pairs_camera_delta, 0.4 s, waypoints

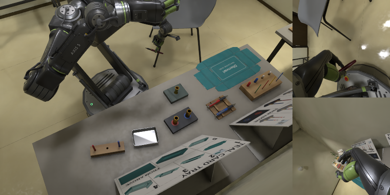R 66 -308 645, 60 -67 44, 80 51 -31, 29, tips 15 25 124, 24 68 125, 6 69 125, -10 40 66, -21 39 60. L 72 -347 1597, -41 75 53, -10 54 -84, 2, tips 16 -34 124, 16 -58 126, 6 -45 64, -10 -42 57, -21 -41 52. Base. Camera 1640, 3 -54 -84

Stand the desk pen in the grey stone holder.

R: position x=+0 y=+0 z=+0 grip=+1 thumb thumb_x=+0 thumb_y=+0 thumb_z=+0 index index_x=+0 index_y=+1 index_z=+0 middle middle_x=+0 middle_y=+1 middle_z=+0 ring ring_x=+0 ring_y=+0 ring_z=+0 little little_x=+0 little_y=+0 little_z=+0 | L: position x=+9 y=-3 z=-52 rotation rx=-20.7 ry=+4.4 rz=+13.8 grip=-2 thumb thumb_x=+1 thumb_y=-8 thumb_z=-2 index index_x=+1 index_y=+8 index_z=-2 middle middle_x=+0 middle_y=+0 middle_z=+0 ring ring_x=+0 ring_y=+1 ring_z=+1 little little_x=+0 little_y=+0 little_z=+0 | base forward=+0 left=+0 turn_left=+0.0
